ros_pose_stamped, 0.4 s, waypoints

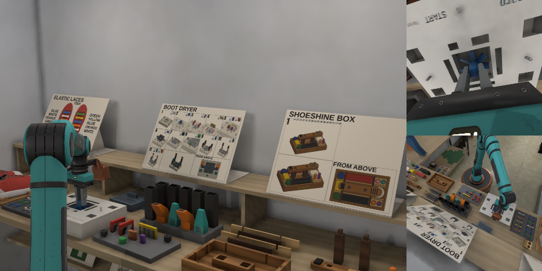R 730 284 858, 0 0 -100, 32 95 0, 20. Camera -790 -626 1461, 95 25 -19, 26 -97 0
pose: {position: {x: 0.7298, y: 0.2839, z: 0.8577}, orientation: {x: -0.165, y: -0.986, z: 0.001, w: 0.001}}
gripper: {position: 0.0202}

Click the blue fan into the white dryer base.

pose: {position: {x: 0.7297, y: 0.2837, z: 0.8570}, orientation: {x: -0.165, y: -0.986, z: 0.001, w: 0.002}}
gripper: {position: 0.0000}
